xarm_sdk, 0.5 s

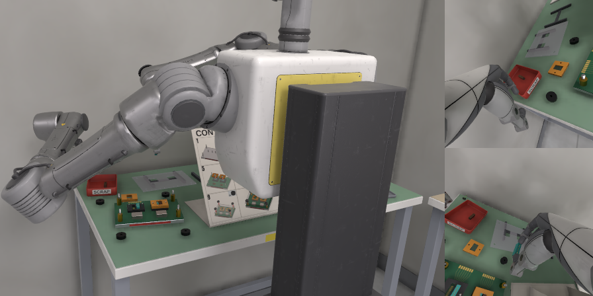R 569 110 174, 0 -1 -100, 93 -36 0, 14, tips 16 30 122, 18 71 124, 7 48 70, -11 45 62. L 656 334 76, 0 0 -100, -73 68 0, 21, tips 15 -25 122, 17 -77 124, 7 -47 80, -11 -43 71. Base. Camera -638 564 589, 83 -48 -30, -49 -87 4
right.set_servo_cartesian([569.0, 110.0, 174.3, 179.9, 0.4, 68.8])
right.set_gripper_position(113)
right.move_thumb(16.2, 29.5, 122.0)
right.move_index(18.1, 71.1, 123.5)
right.move_middle(7.0, 48.0, 70.3)
right.move_ring(-10.9, 45.0, 62.1)
left.set_servo_cartesian([656.2, 334.0, 76.4, -180.0, -0.3, -133.2])
left.set_gripper_position(170)
left.move_thumb(15.5, -24.9, 122.2)
left.move_index(17.0, -76.9, 123.7)
left.move_middle(6.7, -46.8, 80.2)
left.move_ring(-10.9, -43.2, 71.0)
base.move(0.0, 0.0, 0.0)

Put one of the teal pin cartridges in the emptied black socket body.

right.set_servo_cartesian([507.9, 200.1, 101.4, 180.0, -0.2, 74.2])
right.set_gripper_position(0)
right.move_thumb(16.2, 34.4, 120.9)
right.move_index(18.5, 66.9, 121.7)
right.move_middle(7.0, 47.4, 70.6)
right.move_ring(-10.9, 44.9, 62.5)
left.set_gripper_position(169)
left.move_thumb(15.3, -24.8, 122.2)
left.move_index(16.9, -76.6, 123.7)
left.move_middle(6.7, -46.7, 80.1)
left.move_ring(-10.9, -43.1, 71.0)
base.move(0.0, 0.1, 0.0)
